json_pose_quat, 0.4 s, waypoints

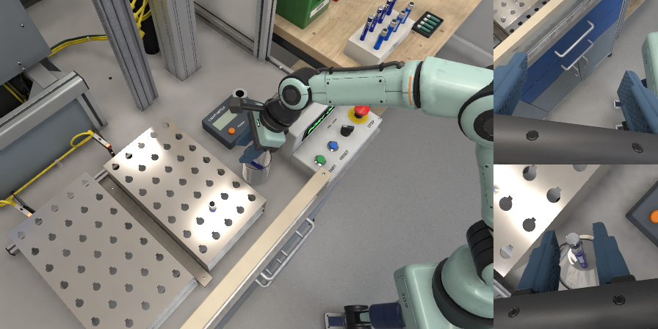R 442 -448 987, 44 5 -90, 12 -99 0, 36. L 290 60 1185, 5 -78 -63, -96 13 -23, 94. Camera 486 -64 1675, -6 -45 -89, -100 6 4
{"right": {"position": [0.442, -0.448, 0.987], "rotation": [0.012, -0.973, -0.059, -0.225], "gripper": 0.036}, "left": {"position": [0.290, 0.060, 1.185], "rotation": [0.244, 0.557, -0.710, 0.355], "gripper": 0.094}}

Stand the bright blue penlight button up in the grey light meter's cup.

{"right": {"position": [0.468, -0.398, 1.028], "rotation": [0.018, -0.963, -0.069, -0.259], "gripper": 0.048}}
